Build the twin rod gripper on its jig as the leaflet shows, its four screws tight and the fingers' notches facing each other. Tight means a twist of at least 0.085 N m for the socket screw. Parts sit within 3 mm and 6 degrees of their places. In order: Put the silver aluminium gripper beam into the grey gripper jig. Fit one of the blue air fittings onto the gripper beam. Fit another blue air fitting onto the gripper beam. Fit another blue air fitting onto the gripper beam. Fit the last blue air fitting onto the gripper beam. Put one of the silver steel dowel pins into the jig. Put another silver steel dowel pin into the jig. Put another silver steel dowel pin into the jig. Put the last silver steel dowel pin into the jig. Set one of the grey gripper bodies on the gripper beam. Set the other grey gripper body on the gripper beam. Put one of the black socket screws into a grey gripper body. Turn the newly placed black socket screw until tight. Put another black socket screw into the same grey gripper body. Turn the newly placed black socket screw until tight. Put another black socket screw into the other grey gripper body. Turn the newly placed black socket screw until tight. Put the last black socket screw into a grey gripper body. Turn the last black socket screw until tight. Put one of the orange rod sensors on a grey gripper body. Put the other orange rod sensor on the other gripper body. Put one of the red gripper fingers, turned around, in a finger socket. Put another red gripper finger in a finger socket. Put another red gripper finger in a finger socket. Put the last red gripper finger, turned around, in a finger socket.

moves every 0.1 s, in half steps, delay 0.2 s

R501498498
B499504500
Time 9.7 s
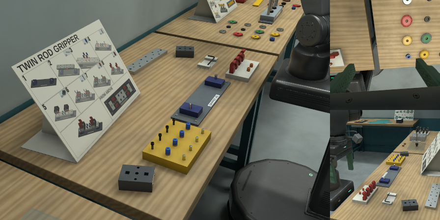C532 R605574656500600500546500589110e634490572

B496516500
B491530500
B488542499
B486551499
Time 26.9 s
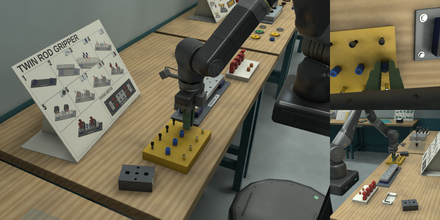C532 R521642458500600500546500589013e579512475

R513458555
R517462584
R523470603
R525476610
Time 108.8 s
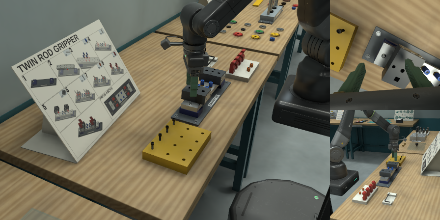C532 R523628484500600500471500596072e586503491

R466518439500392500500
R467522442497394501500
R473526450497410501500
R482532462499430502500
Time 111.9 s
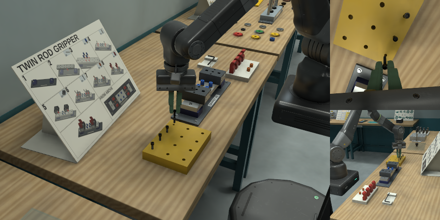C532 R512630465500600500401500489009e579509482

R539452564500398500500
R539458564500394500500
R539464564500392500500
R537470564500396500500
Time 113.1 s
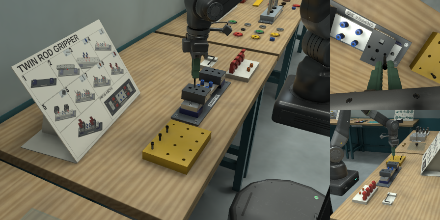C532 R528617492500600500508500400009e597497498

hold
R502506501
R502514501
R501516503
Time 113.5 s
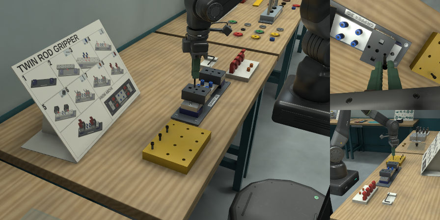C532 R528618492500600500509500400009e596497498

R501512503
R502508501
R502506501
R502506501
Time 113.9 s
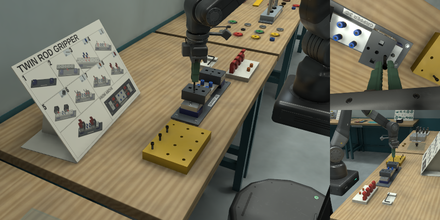C532 R528621492500600500509500400009e594498497

R504506501
R504504501
R501504503
hold
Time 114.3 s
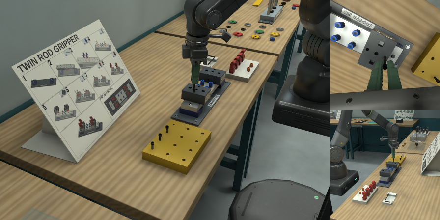C532 R528622492500600500509500400009e593498497

R502500501
hold
hold
R502512501
R503524503
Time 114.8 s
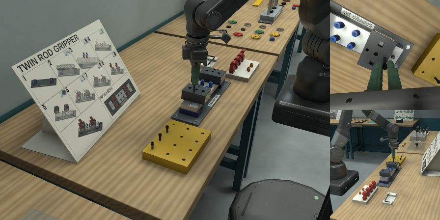C532 R528623492500600500509500400009e593498497

R501528503
R502524501
R502516501
R504508501
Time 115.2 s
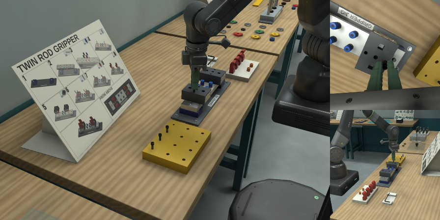C532 R528629492500600500509500400009e589500495

R503504503
R501504503
hold
R502504501500508500500
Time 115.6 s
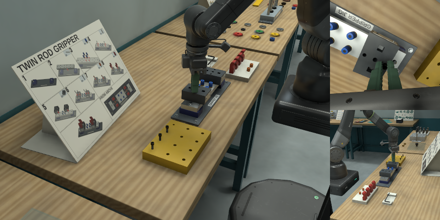C532 R528630492500600500509500400009e588501495

R502504501500550500500
R502504501500594500500
R501504503500612500500
R501504503500616500500
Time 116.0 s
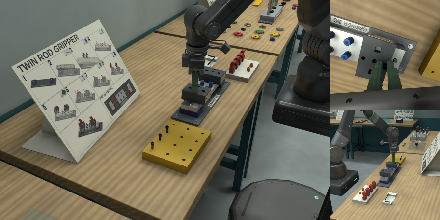C532 R528630492500600500472500404009e588501495

R501504503500618500500
R501504503500618500500
R501504503500618500500
R501502503500618500500
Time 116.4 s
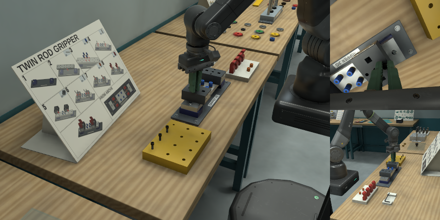C532 R528630492500600500413500451009e588501495

R501502503500618500500
R503502503500616500500
R503502503500616500500
R503502503500618500500
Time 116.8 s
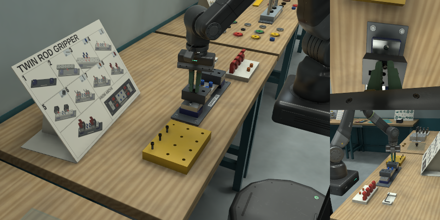C532 R528630492500600500412500548009e588501495

R503502503500618500500
R504502501500618500500
R504502501498618499500
R504502501498616499500
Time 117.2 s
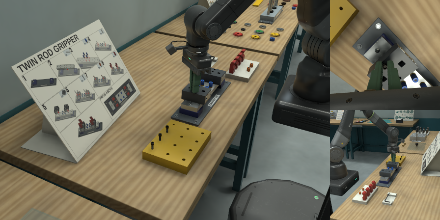C532 R528630492499600500482500598009e588501495

R504502501501616498500
R504502501501618498500
R504502501498618499500
R502502501500618500500
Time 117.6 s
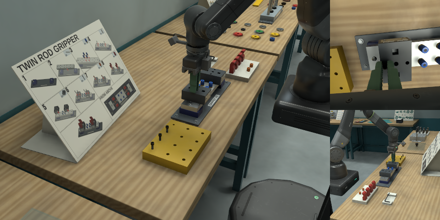C532 R528630492500600500557500582009e588501495

R502502501500618500500
R502502501500618500500
R502502501500618500500
R502500501499616502500
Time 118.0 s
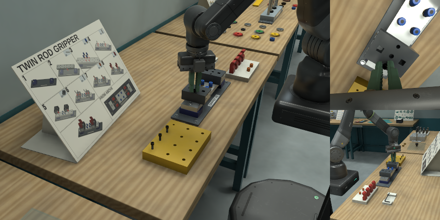C532 R528630492500600500600500496009e588501495

R502500501499616502500
R502500501500610500500
R502500501500568500500
hold
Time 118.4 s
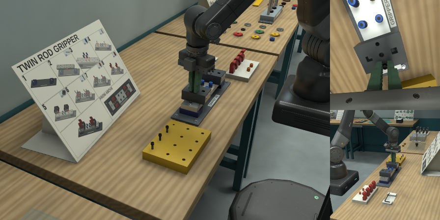C532 R528630492500600500561500421009e588501495

hold
hold
R502500501500500500510
R502500501500500500507
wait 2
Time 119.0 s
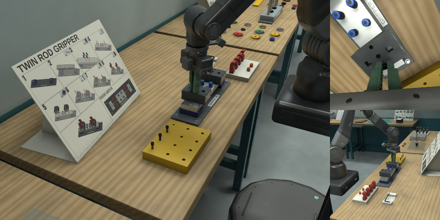C532 R528630492500600500553500415009e588501495

hold
hold
R501498503500474500500
R501498503500426500500
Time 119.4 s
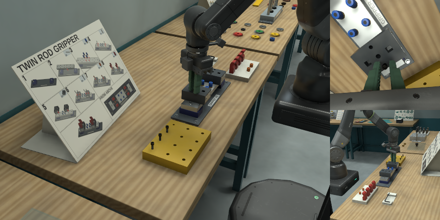C532 R528630492500600500553500415016e588501495

R502498501500394500500
R502498501498386499500
R504498501498384499500
R503500503499384502500
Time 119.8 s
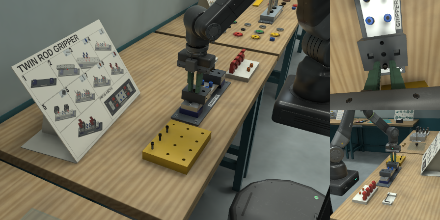C532 R528630492500600500595500470016e588501495

R502498501499384502500
R502498501500384500500
R502498501500384500500
R501498503500384500500
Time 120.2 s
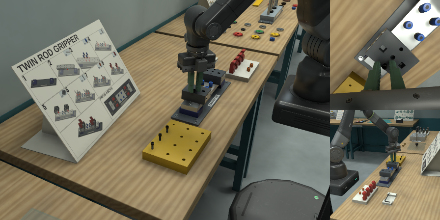C532 R528630492500600500583500555016e588501495

R501498503500384500500
R502500501500384500500
R502500501500384500500
R502498501500384500500
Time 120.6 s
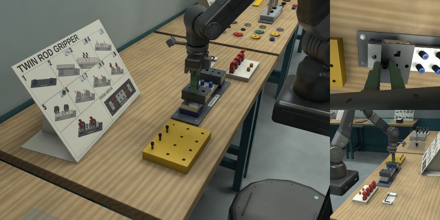C532 R528630492500600500509500600016e588501495

R502498501499384502500
R502498501499384502500
R503498503500384500500
R501498503500382500500
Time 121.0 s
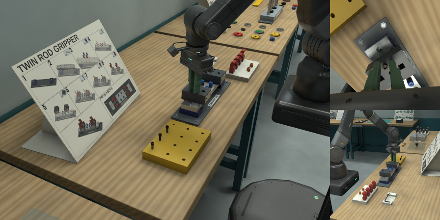C532 R528630492500600499436500577016e588501495

R502498501500384500500
R502498501502384501500
R502498501499384502500
R504498501499384502500
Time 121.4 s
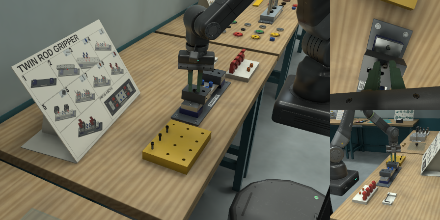C532 R528630492500600500401500487016e588501495

R503498503500384500500
R502498501500384500500
R502498501500384500500
R502498501500384500500
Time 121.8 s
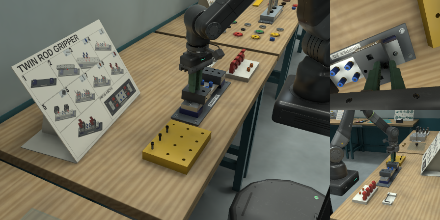C532 R528630492500600500448500415016e588501495

R502498501499410502500
R501500503499458502500
R501498503500490500500
R502498501
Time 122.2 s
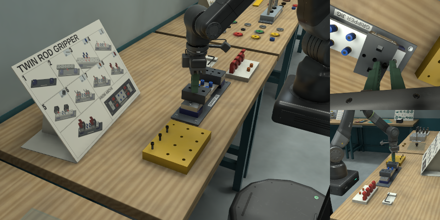C532 R528630492500600500508500400016e588501495

hold
R502500501500500500485
hold
hold
hold
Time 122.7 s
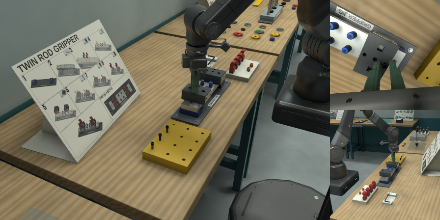C532 R528630492500600500509500400016e588501495

hold
hold
R504498501500528500500
R504498501500574500500
R504498501500606500500
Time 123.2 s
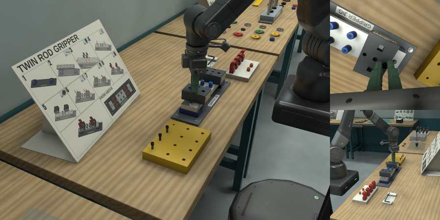C532 R528630492500600500500500400009e588501495

R504498501500616500500
R504498501500616500500
R502498501500616500500
R502498501500616500500
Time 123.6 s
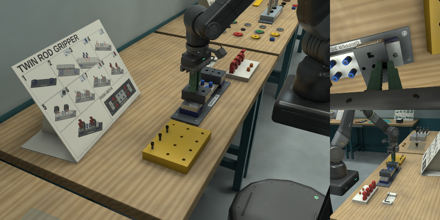C532 R528630492500600500425500434009e588501495

R502498501500616500500
R502498501500616500500
R502498501500616500500
R502498501500616500500
